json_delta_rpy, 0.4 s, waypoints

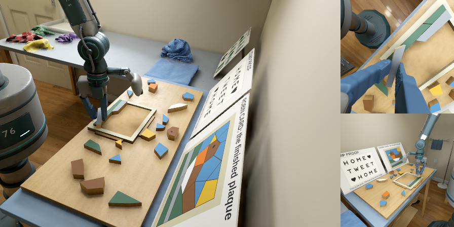R 374 213 78, 0 0 -100, 73 69 0, 16. Camera 887 -199 554, -41 71 -58, 83 55 9

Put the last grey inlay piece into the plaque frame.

{"arm": {"position": {"x": 0.0, "y": 29.3, "z": 0.5}, "rotation": {"roll": 0.3, "pitch": 0.0, "yaw": -20.7}, "grip": 0.16}}
